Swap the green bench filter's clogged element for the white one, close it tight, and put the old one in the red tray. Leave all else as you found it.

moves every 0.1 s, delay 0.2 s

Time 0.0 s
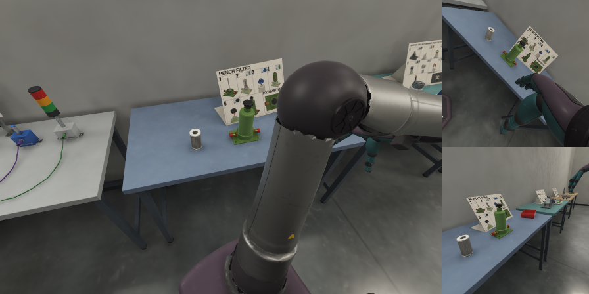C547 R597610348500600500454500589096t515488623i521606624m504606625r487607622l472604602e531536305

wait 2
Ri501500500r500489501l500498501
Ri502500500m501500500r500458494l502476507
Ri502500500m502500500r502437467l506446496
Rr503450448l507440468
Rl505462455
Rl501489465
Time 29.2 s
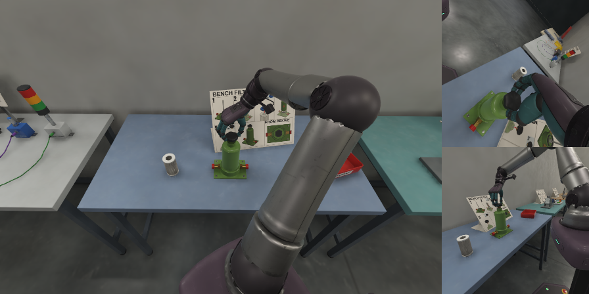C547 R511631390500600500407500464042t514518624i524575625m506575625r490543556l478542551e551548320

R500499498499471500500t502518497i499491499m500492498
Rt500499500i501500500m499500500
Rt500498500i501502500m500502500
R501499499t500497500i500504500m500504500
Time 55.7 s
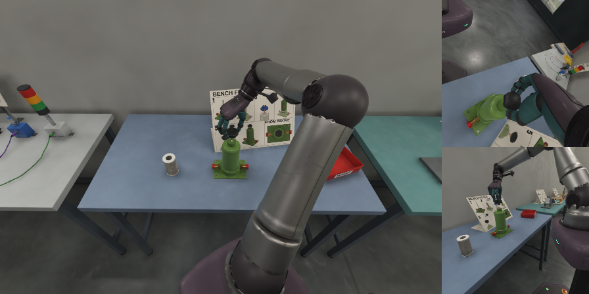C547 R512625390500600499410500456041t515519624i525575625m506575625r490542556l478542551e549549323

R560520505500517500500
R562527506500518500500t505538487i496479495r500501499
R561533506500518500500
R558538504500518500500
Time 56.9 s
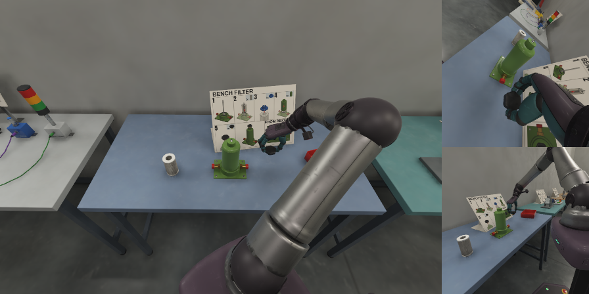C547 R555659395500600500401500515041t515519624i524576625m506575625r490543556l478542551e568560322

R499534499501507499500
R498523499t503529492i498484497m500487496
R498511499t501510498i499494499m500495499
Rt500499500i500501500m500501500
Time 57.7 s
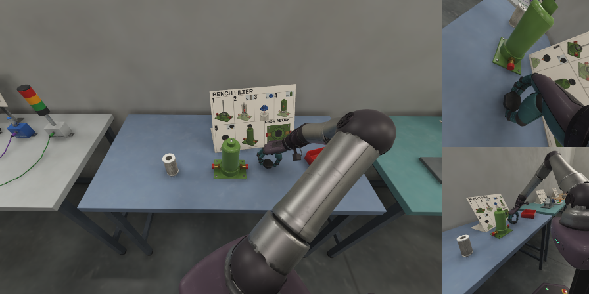C547 R556680395500600500404500530046t516516624i524577625m505577625r490543556l478542551e573569326

Rt499496500i500502500m501503500r500498506l501498506
Rm500499500l501500503
Rt500501500r500500502l500500503
Rt500501500r500500502l500500502
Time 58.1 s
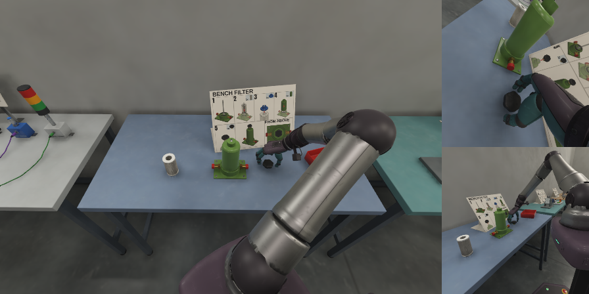C547 R556680395500600500404500530063t515508624i524586626m506586625r490541560l478540555e573569326

Rt500501500r500500502
Rr500499503
Rr500500502l501500501
Rr500500502
R500494499
R500483499l500499501
R500467499
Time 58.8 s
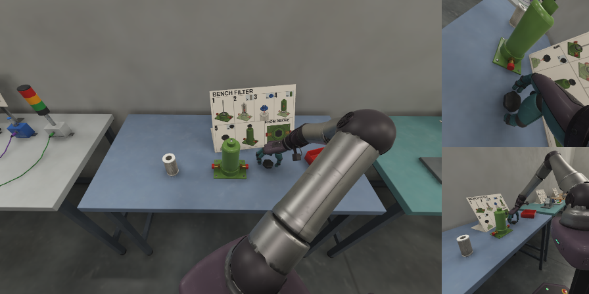C547 R556680395500600500404500530061t515509624i524584626m506585625r490540566l479540559e573569326

R500451498
R498440498t500504500i500499500m500498500
R494434498t501516499i499493500m500492499r500500498l500501498
R487433498t500506500i500497500m500497500r500500499l500500499
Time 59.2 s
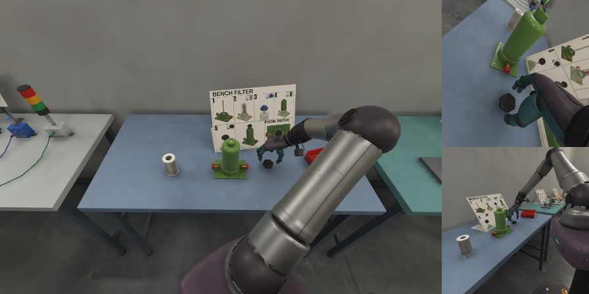C547 R556671395500600500404500530061t515509624i524584626m506585625r490540566l479539560e571564323

R479434497t501518497i499489499m500490498r500500498l500500498
R469438495t499494501i501500500m500501501r500500501l501500501
R459445494t499493501i500502500
R450453493t499489501
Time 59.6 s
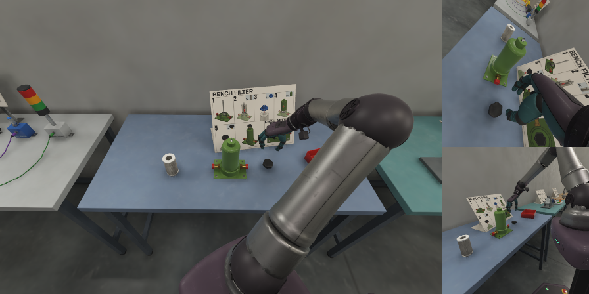C547 R553649394500600500404500530043t516521624i523578625m506578625r490540565l478539558e564553315

R442462492m500502500
R439469492
R437473492
R440481493
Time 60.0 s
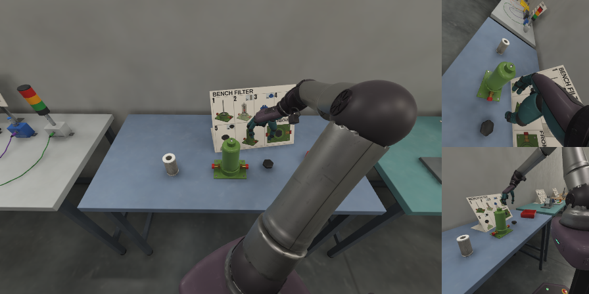C547 R538632393501600500404500530051t515514625i523580625m506580626r490540566l479539559e553544309

R444493493
R457511495
R474529496
R489537498
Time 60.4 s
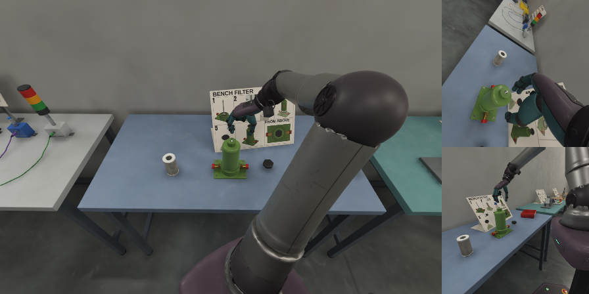C547 R518626391501600500404501529052t515513624i523580625m506581625r490540566l479539560e544539305

R497534499
R500522499
R500511499
hold
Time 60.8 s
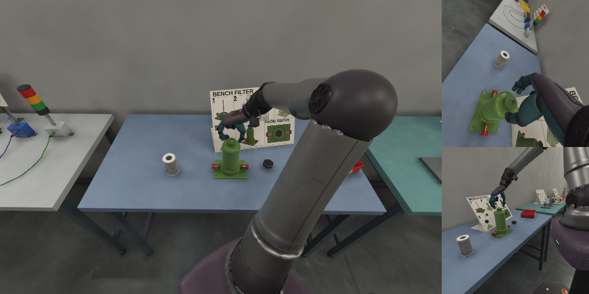C547 R511636390500600500404500529052t515513624i523580625m506581625r490540566l479539560e545541309

hold
Rt500506500i500495500m500495500
hold
Ri500495500m500495500
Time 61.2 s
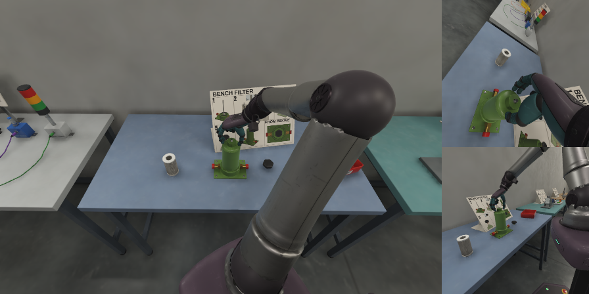C547 R511639390500600500404500530052t515513624i523580625m506581625r490540566l479539560e546542310

Rt500504500i500495500m500495500
Rt500504500i500495500m500495500
Rt500504500i500495500m500495500
Rt500504500i500495500m500495500
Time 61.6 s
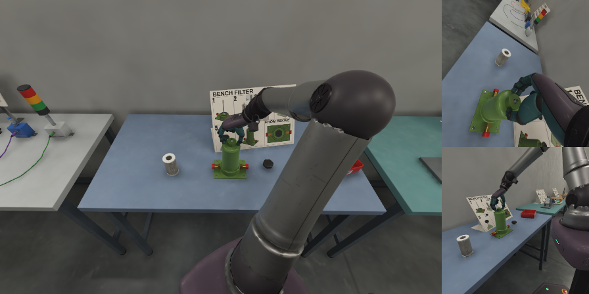C547 R511639390500600500404500530040t515519625i523574625m506574625r490540566l479539560e546542310

Rt500505500i500495500m500495500
Rt500500499i500495500m500499500
Rt500502499i500499499m500499499
Rt501516496i499493498m500492497r500500499l500500499
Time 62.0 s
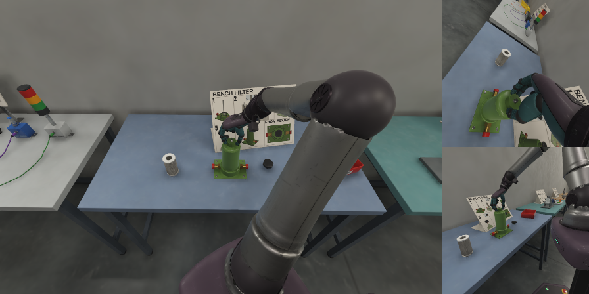C547 R511639390500600500404500530031t515522625i523568626m506569626r490540566l479539560e546542310

Rt503530491i498488496m499486495r500500497l500500497
Ri499487496
Rr500500497l501500497
Rr500500497
Rl501501498
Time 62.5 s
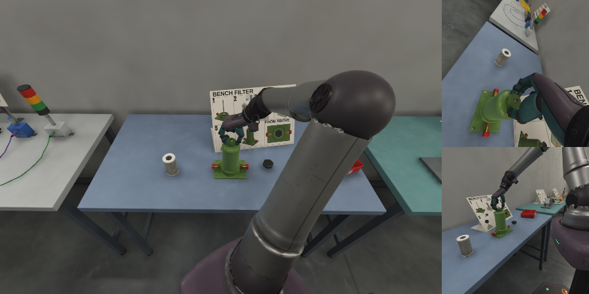C547 R511639390500600500404500530027t515525624i524566625m505568625r490540564l479539557e546542310

Rr500500497l500500498
hold
R501494499r500501497l500500498
R501487500
R501472500
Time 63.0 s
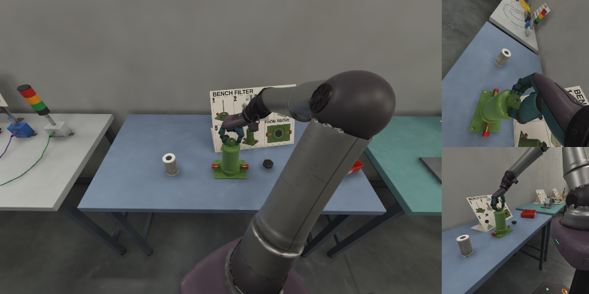C547 R511639390500600500404500530027t515525624i525566625m505568625r490540560l479540554e546542310

R501456500t503530490i497486496m500485494r500501498l500501499
R500442500t503533488i497484495m500483493
R500433499t504536485i497482494m500482492r499501499l500501499
R500430499r499501499l500501499
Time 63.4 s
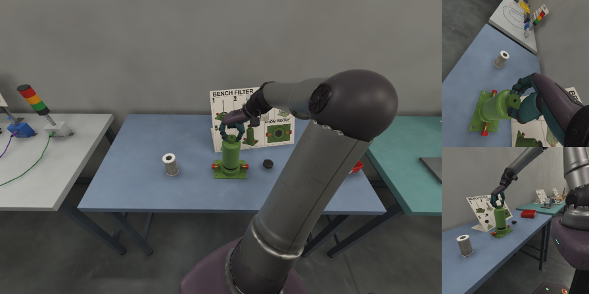C547 R511632390500600500404500529027t515525624i524566625m505568625r490541557l479540552e544540307

R500429499r499502499
R500437499t503535486m500481492
R501448499
R501464499
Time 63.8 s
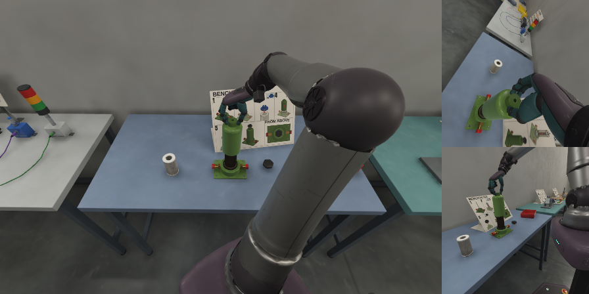C547 R512610390500600500404500530026t515526624i525566625m505568625r490542556l478542551e539536300

R501477499
R500487499
hold
hold
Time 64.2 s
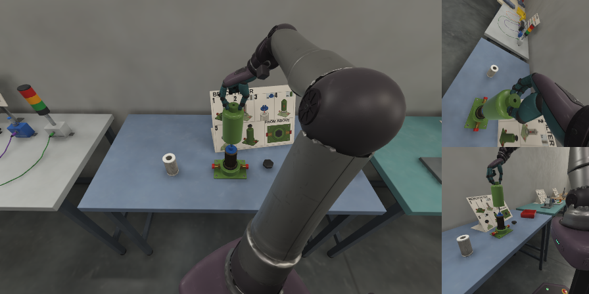C547 R512596390500600500404500530026t515526624i525566625m505568625r490543556l478542551e537535298

hold
hold
R495492499500499500500i496481493
R486488501500498500500
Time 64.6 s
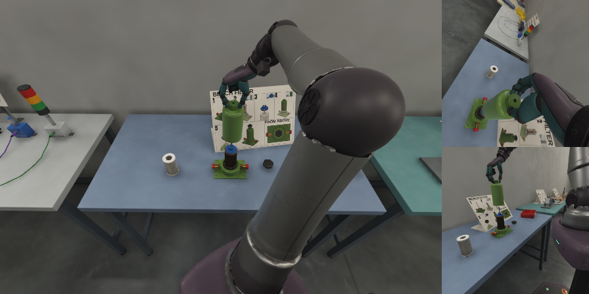C547 R512595390500600500404500530026t515526624i525566625m505568625r490543556l478542551e537535298

R469494505500497500500
R454506509500497500500
R444519512500496500500
R441525514500496500500
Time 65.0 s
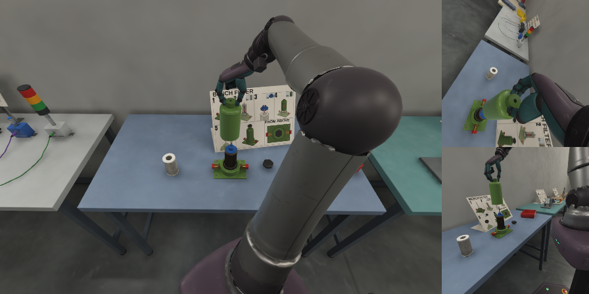C547 R508592391500600500404500528026t515526624i523566625m505568625r490543556l478542551e536535299

R443531514500496501500
R447537514501496501500
R453544513501497501500
R459551511501497500500e499517536
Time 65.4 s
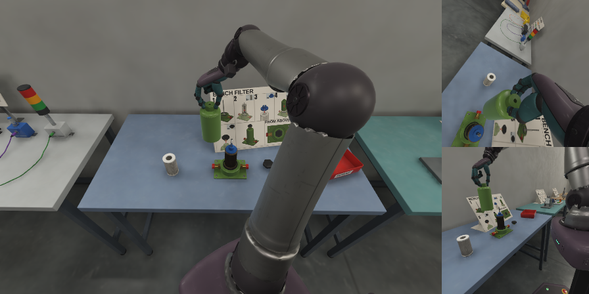C547 R489600396501600499403501523026t515526624i523566625m505568625r490543556l478542551e535538308

R469558509501497500500e501519536
R478563506501496500500e503521535
R489565503501496501500e504521532
R495565500501496500500
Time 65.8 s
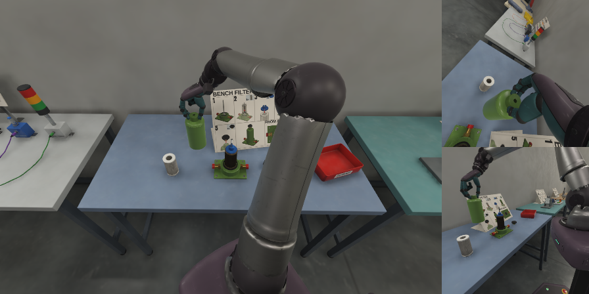C547 R474617400500600499402501520026t515526624i523566625m505568625r489543556l478542551e535543320

R499557499500497500500
R500546498500498500500
R499532498
R499521498t501527490i498485495m500486494
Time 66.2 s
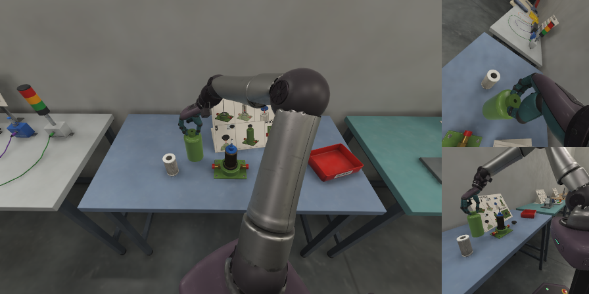C547 R471639401500600500401501515026t515526624i523566625m505568625r490543556l478542551e536550330

R499511498t500510498i499495499m500495499
Rt500499500i500501500m500501500
Rt501497500i500503500m500503500
R501500499t500496500i500505500m500505500
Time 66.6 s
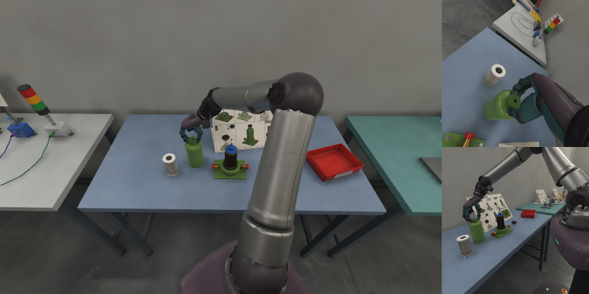C547 R471649401500600499401500514027t514525624i523566625m505568625r489543556l478542551e537554334

Rt500487500i500515500m501514500r500498504l500498504
Rt500487500i500511500m501510500r500499503l500499503
Rt500493500m501505500r500498507l501498505
Rt500500499r500500504l501500503
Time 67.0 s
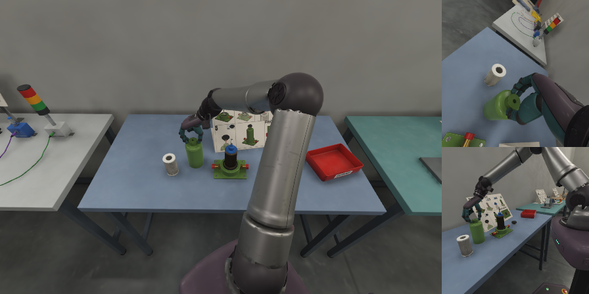C547 R470649401500600500401500514041t515518624i523574625m505575626r490543557l478541552e537554334

Rt500503500r500500504l500500503
Rr500500502l500500502
Rr500500502
Rl501500501
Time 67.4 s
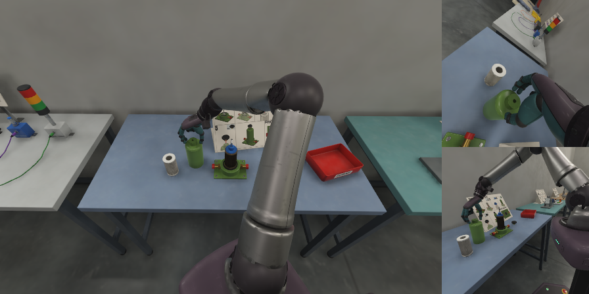C547 R471649401500600500401500514053t515513624i523581625m506580626r490541563l478540557e537554334

Rr500500501l501500501
Rr500499501
hold
Rr500499501l500499501
R500494499
R500484500
R504469500
R510455498500502500500
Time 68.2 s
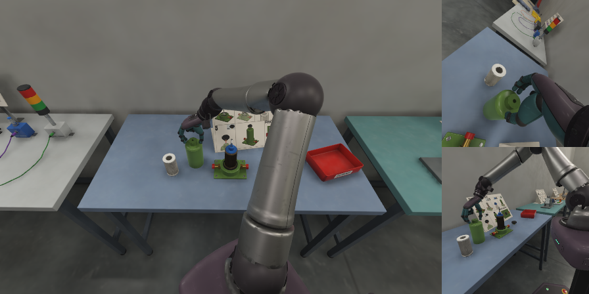C547 R471648401500600500401500514052t515513624i523581625m506580626r490540566l478539560e537554334

R523451494500503500500t500505500i500495500m500495500
R539458488500504500500
R553472483500504500500t500501500i500499500m500499500
R561484480500504500500t500510499i500496500m500495499r500500499l501501499
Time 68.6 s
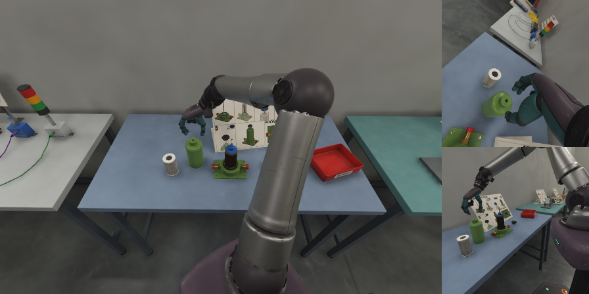C547 R475634400500600500401500516047t515515624i523578625m506578626r490540566l478539560e537549328

R564492480500504500500t499500500i501500500m500499500r501500500l501500500
R564497480500504500500t500508499i500495500m500495499r500500499l500500499
R558499483500504500500t500497500i500501500m500501500r500500501l500500501
R547500486499505500500
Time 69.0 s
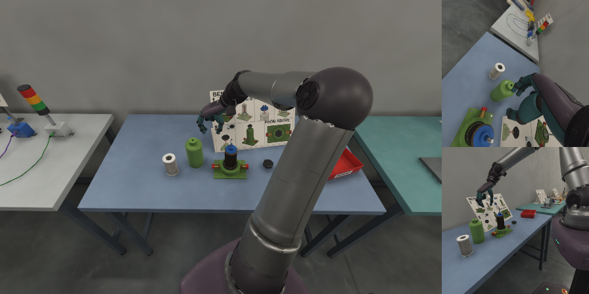C547 R494629395500600500402500521039t515521624i524575625m506574625r490540566l479539559e542543315

R533500490499504500500i500502500
R521499494499503500500
R512499496
hold
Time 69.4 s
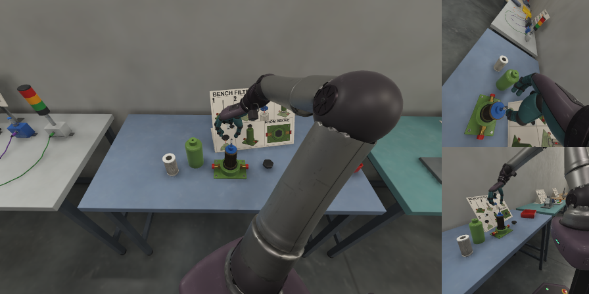C547 R509629390500600500403500526041t515519624i524576625m506575625r490540566l479539560e546541308

hold
hold
hold
R500509500
R500520500
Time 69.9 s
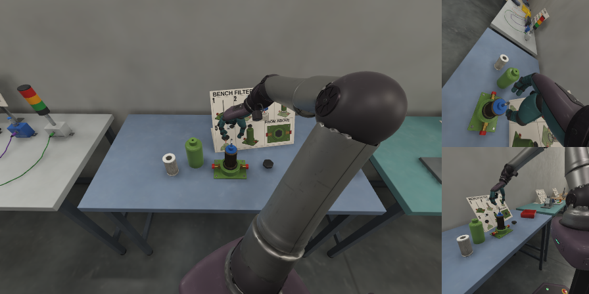C547 R512629390500600500404500527041t515519624i524576625m506575625r490540567l479539560e546540307

R500536500
R501544499
R501540499
R500530499
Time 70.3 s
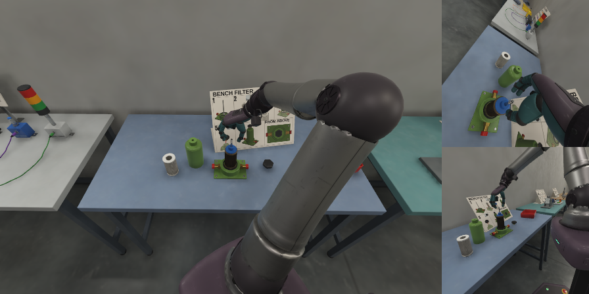C547 R512636390500600499404500527041t515519624i524576625m506575625r490540567l479539560e548542309

R500516500
hold
hold
Rt500506500i500494500m500494500
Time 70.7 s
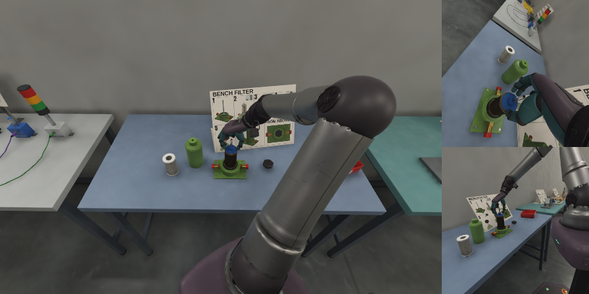C547 R512646390500600499404500527041t515519624i524576625m506575625r490540567l479539560e551546314

Rt500512500i500488500m500488500
Rt500508500i500491500m500492500l500500499
Rt500504499i500498499m500499499r500500499
Rt500502500i500497500m500498500
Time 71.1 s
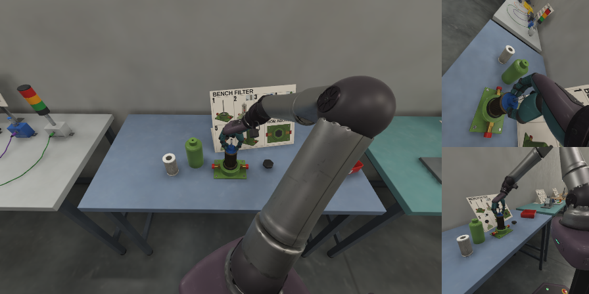C547 R512646390500600499404500527026t515526624i524567626m506567625r490540567l479539560e551546315

hold
Rt500502501
Rt500503500
Rt501508498i499496499m500497499r500501498l500500498
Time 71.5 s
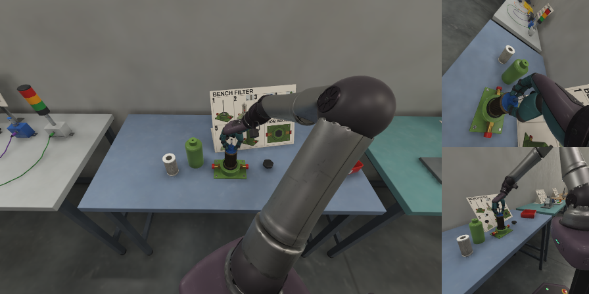C547 R512646390500600500404500527020t515529624i524564626m506564625r490540566l479539559e551546315

Rt501509497m500496498r500500497l501500497
Rt500506498r500500497
Rt500506499i500494499m500496499r500500497l501501497
Rt500507498i500494498m500496499r500500497
Rt501509498r500500497l500500498
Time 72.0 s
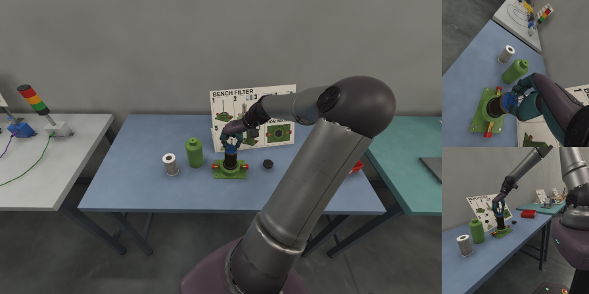C547 R512646390500600500404500527017t515531624i523564626m506563625r490540563l479539557e551546315

R500498499t501508498i499496499r500500497l500500498
R500491499t501507498i499497499m500497499l500500498
R500482499r500501498l500501498
R500466498t501506499m500498499l500501499
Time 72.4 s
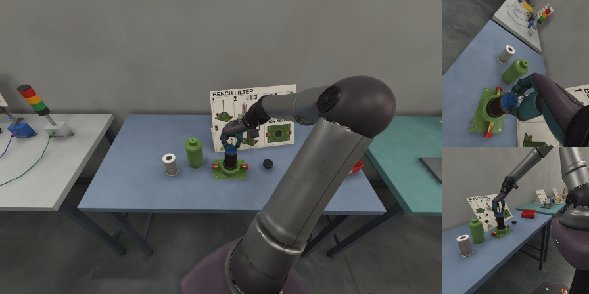C547 R512646390500600499404500527017t515531624i524562625m506562625r490540559l479540554e551546315

R500455498r500502500
R499453498t501507498m500497499r499502500
R499460499
R500473499
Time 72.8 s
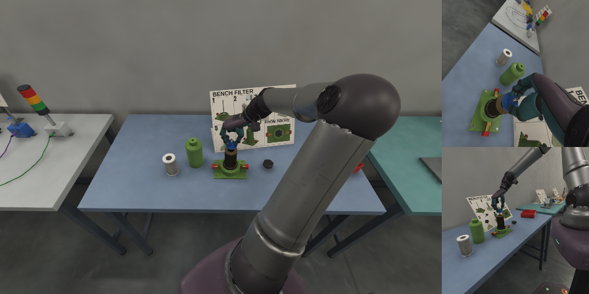C547 R512638390500600500404500527017t515530624i524563625m506562625r490541558l478541552e549543310

R500483499r500500499
Rt501509498i499495499m500496499
R500496499t501510498l500501499
Rr500501499
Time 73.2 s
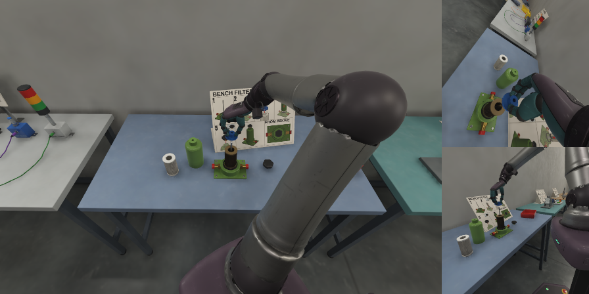C547 R512627390500600500404500527017t515531624i524563625m506563625r490543558l478541552e546540306

Rt500508498m500496498
Rt500506499i499496499m500497499
Rt500504499i499497499m500498499r500499500l501500501
R498496497500499500500t500502499i500498499r500499502l501499502
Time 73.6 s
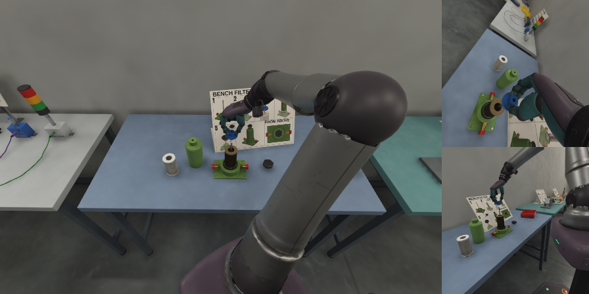C547 R511626390500600500404500527017t515531624i524563626m506563625r490543557l478542551e545540306

R493491493500497500500m500499499r500498503l501499503
R482492485501494500500t500502500i500499500r500499504l500499503
R468501474501492500500t501506499i499498500m500498500l500499503
R457514466500491500500t501510498i499495499m500496499r500500501l500500501
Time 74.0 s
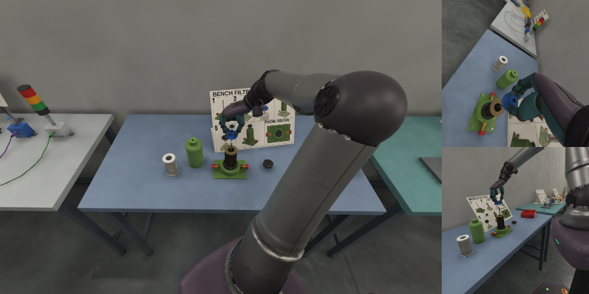C547 R511625390500600499403500526018t515530624i524563625m506563625r490542559l479541553e545539305

R451524462500491500500t501510497r500501497l500501498
R451531462500491500500t501507498i500496499m500497499
R453536463500491500500t500504499i500497499m500498499
R457542466500491500500t500503499i499498499r500499500
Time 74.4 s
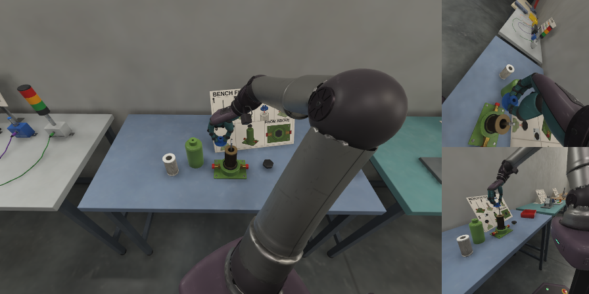C547 R499628381500600500401500516017t515531624i524563626m506563625r490542560l478541555e541537302

R463549470500491500500t500502499m500499499r500499502l501499501
R470555475500491500500m500499500r500499503l501499502
R478560481500491501500t501505499m500498500
R486563486500491501500t501510498i500496499m500496499r500501500
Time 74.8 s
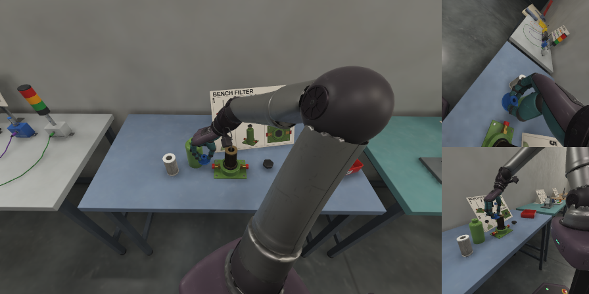C547 R484641369500600500400500506018t515530624i524563625m506563625r490541559l478541553e540538306

R493565491500491501500t501513497i499494499m500494498r500501498l500501498
R498562494501492500500t501511497r500501497
R500554497501493500500t501508498i499495499m500495498
R501541499t500506499i500496499m500497499r500501498l500501498
